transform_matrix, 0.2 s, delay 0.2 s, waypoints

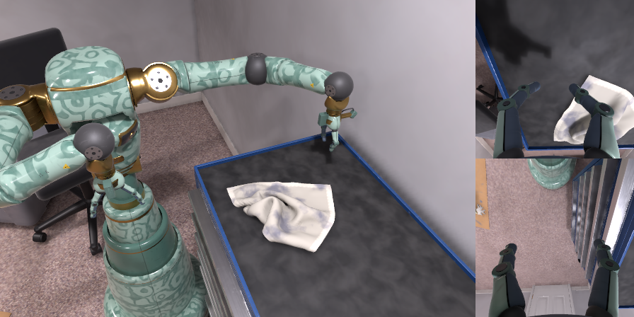R 358 9 1089, 0 0 -100, 0 100 0, 83, tips 0 -50 96, 0 49 97. L 288 554 1046, 0 0 -100, 99 -10 0, 32, tips 0 22 96, 0 -21 97. Camera 904 80 1646, -71 25 -66, 35 94 -2
right matrix: -1.000 -0.001 -0.001 0.358 -0.001 1.000 -0.002 0.009 0.001 -0.002 -1.000 1.089; gripper: 0.083; thumb: 0.000 -0.050 0.096; index: 0.000 0.049 0.097
left matrix: 0.104 0.995 -0.001 0.288 0.995 -0.104 0.004 0.554 0.004 -0.002 -1.000 1.046; gripper: 0.032; thumb: 0.000 0.022 0.096; index: 0.000 -0.021 0.097

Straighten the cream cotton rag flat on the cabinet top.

right matrix: -0.992 0.121 -0.032 0.354 0.120 0.992 0.040 0.028 0.037 0.036 -0.999 1.084; gripper: 0.074; thumb: 0.000 -0.041 0.096; index: 0.000 0.039 0.097
left matrix: 0.104 0.995 0.000 0.295 0.995 -0.104 0.004 0.551 0.004 -0.001 -1.000 1.046; index: 0.000 -0.022 0.097
